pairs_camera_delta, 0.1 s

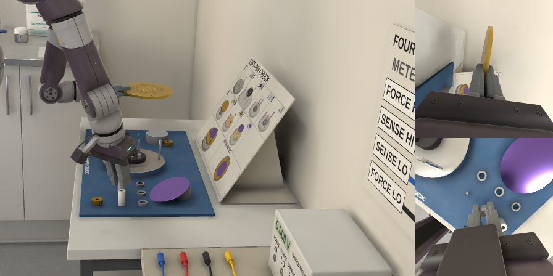R -200 96 1394, 10 78 61, 87 23 -44, 15. L -247 -144 1826, 95 -3 32, 8 -93 -35, 8. Base. Camera 642, 8 -93 -35

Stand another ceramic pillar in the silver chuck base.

R: position x=+7 y=-26 z=+7 rotation rx=+0.5 ry=-0.4 rz=-0.3 grip=-5 | L: position x=-1 y=-1 z=+0 rotation rx=+0.1 ry=+0.2 rz=-0.5 grip=-8 | base forward=+0 left=+0 turn_left=+0.0
